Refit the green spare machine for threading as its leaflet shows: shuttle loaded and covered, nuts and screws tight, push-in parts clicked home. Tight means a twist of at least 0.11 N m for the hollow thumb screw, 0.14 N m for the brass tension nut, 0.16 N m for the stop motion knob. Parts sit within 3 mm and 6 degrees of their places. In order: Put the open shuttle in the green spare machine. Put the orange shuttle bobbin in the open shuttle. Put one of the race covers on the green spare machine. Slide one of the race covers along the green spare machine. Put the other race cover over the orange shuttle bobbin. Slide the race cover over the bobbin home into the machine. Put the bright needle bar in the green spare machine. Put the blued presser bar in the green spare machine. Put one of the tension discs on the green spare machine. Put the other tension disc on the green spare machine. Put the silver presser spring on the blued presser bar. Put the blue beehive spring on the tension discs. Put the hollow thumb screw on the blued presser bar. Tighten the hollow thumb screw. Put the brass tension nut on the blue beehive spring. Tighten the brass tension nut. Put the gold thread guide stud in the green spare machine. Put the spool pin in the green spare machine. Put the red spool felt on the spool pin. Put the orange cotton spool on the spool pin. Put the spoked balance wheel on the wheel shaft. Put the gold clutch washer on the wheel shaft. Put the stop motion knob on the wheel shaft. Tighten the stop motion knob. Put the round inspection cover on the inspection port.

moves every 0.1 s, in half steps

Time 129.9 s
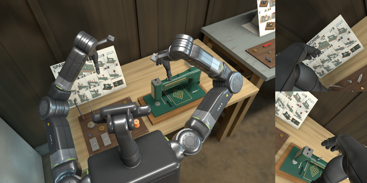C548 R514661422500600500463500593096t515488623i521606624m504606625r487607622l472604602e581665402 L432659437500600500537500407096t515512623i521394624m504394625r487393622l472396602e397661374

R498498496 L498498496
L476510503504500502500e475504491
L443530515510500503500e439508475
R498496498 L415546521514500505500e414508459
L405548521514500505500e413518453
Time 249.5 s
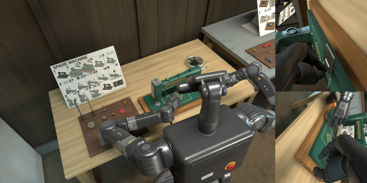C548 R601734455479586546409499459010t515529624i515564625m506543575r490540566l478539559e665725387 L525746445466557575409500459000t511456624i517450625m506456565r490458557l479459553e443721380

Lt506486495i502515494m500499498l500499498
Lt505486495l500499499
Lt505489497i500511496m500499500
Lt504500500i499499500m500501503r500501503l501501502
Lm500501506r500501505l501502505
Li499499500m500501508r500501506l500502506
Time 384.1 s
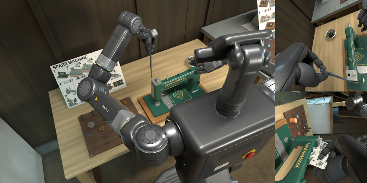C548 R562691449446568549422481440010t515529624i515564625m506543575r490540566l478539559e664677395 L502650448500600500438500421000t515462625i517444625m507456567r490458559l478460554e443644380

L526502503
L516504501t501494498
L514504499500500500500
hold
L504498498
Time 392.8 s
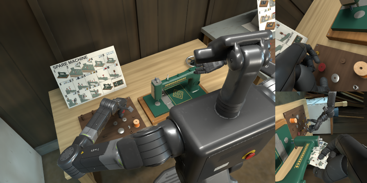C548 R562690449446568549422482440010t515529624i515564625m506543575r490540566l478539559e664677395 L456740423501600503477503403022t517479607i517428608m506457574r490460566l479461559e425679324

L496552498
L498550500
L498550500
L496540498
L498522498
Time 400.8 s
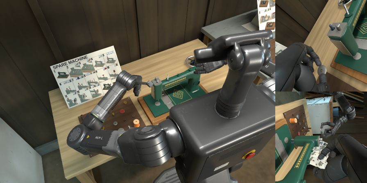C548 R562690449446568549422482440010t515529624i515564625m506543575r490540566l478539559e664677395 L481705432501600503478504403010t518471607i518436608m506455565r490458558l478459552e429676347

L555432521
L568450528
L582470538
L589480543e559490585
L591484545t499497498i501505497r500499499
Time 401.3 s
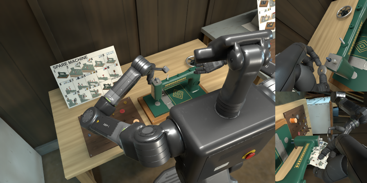C548 R562691449446568550422482440010t515529624i515564625m506543575r490540566l478539559e664677395 L502692441501600503477503403010t518471607i518436608m506455565r490458558l478459552e440674367

L578496542
L568508536500500500500
L556516533
L552518531
L537522524
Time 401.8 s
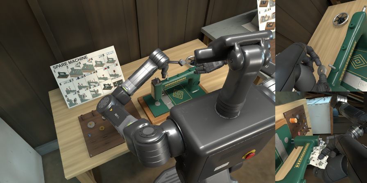C548 R562690449446568549422482440010t515529624i515564625m506543575r490540566l478539559e664677396 L518693451501600502477502403010t517471607i518436607m506455565r490458557l478459552e455674380

L523520515
L508512506
L502502500
L498498498
hold
hold
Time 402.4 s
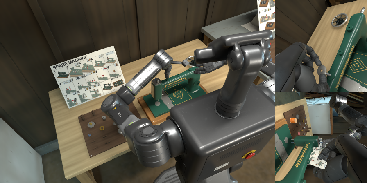C548 R562690449446568549422481440010t515529624i515564625m506543575r490540566l478539559e664677396 L523697454501600503477503403010t517471607i518436607m506455565r490458557l478459552e458675382

hold
hold
L498498496
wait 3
L498500496
L498502496
L496504494
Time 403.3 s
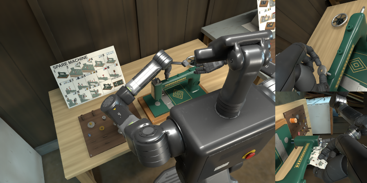C548 R562690449446568549422481440010t515529624i515564625m506543575r490540566l478539559e664677396 L522697454501600503478503403010t517471607i518436607m506455565r490458557l478459552e458675381

L496502494
hold
hold
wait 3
L500500498
L500502500
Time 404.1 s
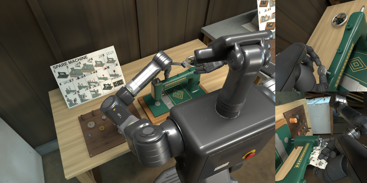C548 R562690449446568549422481440010t515529624i515564625m506543575r490540566l478539559e664677396 L522698453501600503477503403010t517471607i518436607m506455565r490458557l478459552e457676381

hold
L500500498
L500500496
L498502496
hold
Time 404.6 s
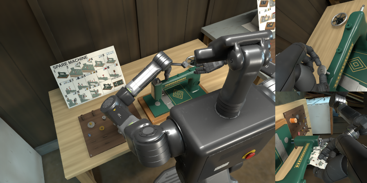C548 R562690449446568549422481440010t515529624i515564625m506543575r490540566l478539559e664677396 L522699453501600503477503403010t517471607i518436607m506455565r490458557l478459552e457676381

L498502498
hold
L500500498
hold
L500500498
hold
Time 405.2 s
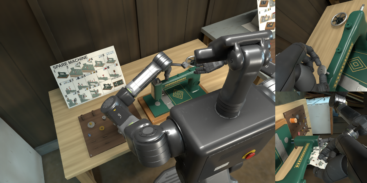C548 R562690449446568549422481440010t515529624i515564625m506543575r490540566l478539559e664677396 L522700453501600503477503403010t517471607i518436607m506455565r490458557l478459552e458676381

hold
L498498498
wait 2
L498500496
L498506496
L498510496
L498510496
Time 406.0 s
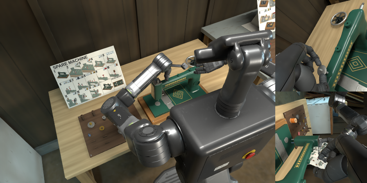C548 R562691449446568549422481440010t515529624i515564625m506543575r490540566l478539559e664677396 L522701453501600503477503403010t517471607i518436607m506455565r490458557l478459552e457677380

L498510496
L500510498
L500510498
L500508498
L500508498
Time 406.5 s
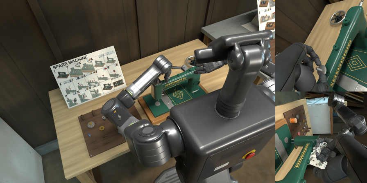C548 R562690449446568549422481440010t515529624i515564625m506543575r490540566l478539559e664677396 L522704453501600503477503403010t517471607i518436607m506455565r490458557l478459552e458679379

L500510498
L498508498
L498506496
L498504496
hold
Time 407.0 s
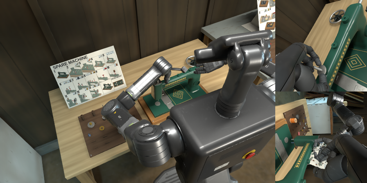C548 R562690449446568549422481440010t515529624i515564625m506543575r490540566l478539559e664677396 L522706453501600503477503403010t517471607i518436607m506455565r490458557l478459552e458680378

L498502498
L500502498
L500502498
hold
hold
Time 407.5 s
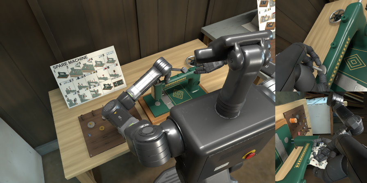C548 R562690449446568549422481440010t515529624i515564625m506543575r490540566l478539559e664677396 L522707453501600503477503403010t517471607i518436607m506455565r490458557l478459552e458680378

hold
Lt499499499i500503499
Lt500500499i500501500
Lt500501500i500499500
Lt500502500i500498500
Lt500503501i500497500
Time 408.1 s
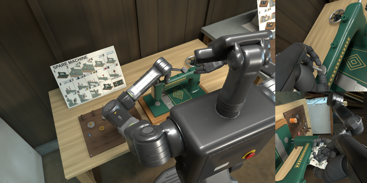C548 R562690449446568549422481440010t515529624i515564625m506543575r490540566l478539559e664677396 L522707453501600503477503403011t517472606i518436608m506455565r490458557l478459552e458680378

Lt500504500i500496500
Lt499506501i499493500m500501503r500501502l500501502
Lt500505500m500500506r500503504l500501504
Lm500500506r500502507l500501503
Lt500501499m500500506
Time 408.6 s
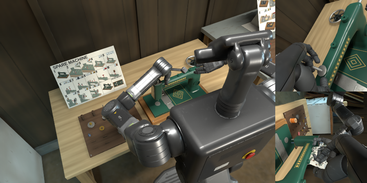C548 R562690449446568549422481440010t515529624i515564625m506543575r490540566l478539559e664677396 L522707453501600503477503403022t517479607i517428608m506456569r490460560l478460555e458680378

Ll500500502
Lr500500502l500500503
L498492498m500500501l500500502
L498480498l500500502
L498458498l501500501
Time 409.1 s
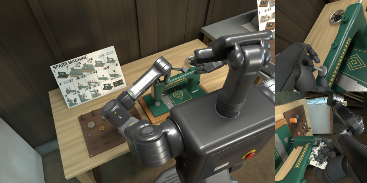C548 R562690449446568549422481440010t515529624i515564625m506543575r490540566l478539559e664677396 L522706453501600503477503403022t517479606i517427608m506456574r490460566l478460558e458680379

L498434498l501501501e497464518
L498434498
L498462498
hold
hold
L498498498
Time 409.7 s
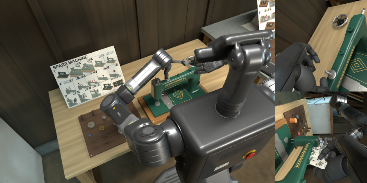C548 R562691449446568549422481440010t515529624i515564625m506543575r490540566l478539559e664677395 L522695453501600503477503403022t517479606i517427608m506456574r490460566l479461559e457674382

L485492491
L465482478
L448474469
L444474465
L442482465
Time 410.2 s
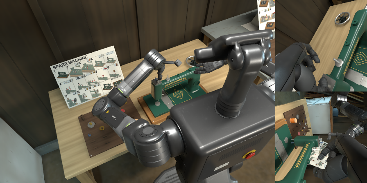C548 R562690449446568549422481440010t515529624i515564625m506543575r490540566l478539559e664677395 L512691447501600503477503403022t517479606i517427608m506456574r490460566l479461559e450673377

L436498461
L430510460
L428516460
L426516462
L428514464
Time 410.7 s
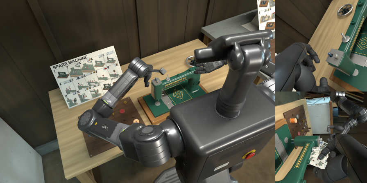C548 R562690449446568549422481440010t515529624i515564625m506543575r490540566l478539559e664677395 L494694438501600503478503403022t517479606i517427608m506456574r490460566l479461559e437675362

L430522466
L432542470e460502428
L434556472
L434562472
L434562472
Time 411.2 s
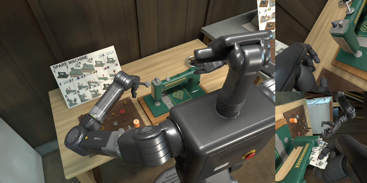C548 R562690449446568549422481440010t515529624i515564625m506543575r490540566l478539559e664677395 L477706430501600503477503403022t517479606i517427608m506456574r490460566l479461559e428676344

L434564472
L436564473
L438564473
L436564473
L432564472
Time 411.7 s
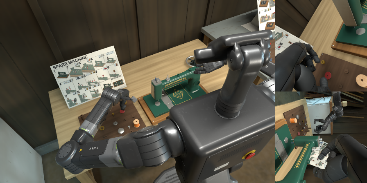C548 R562690449446568549422481440010t515529624i515564625m506543575r490540566l478539559e664677395 L460723423501600503477503403022t517479606i517427608m506456574r490460566l479461559e424676327

L432562474
L433564476
L445564483
L461566488
L475566491
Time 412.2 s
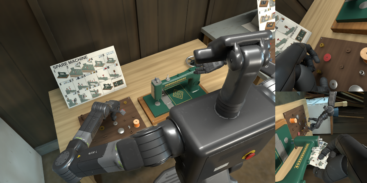C548 R562690449446568550422482440010t515529624i515564625m506543575r490540566l478539559e664677395 L447740419501600503477503403022t517479606i517427608m506456574r490460566l479461559e423675319

L479564491
L477562491
L477562489
L483548491
L490524495
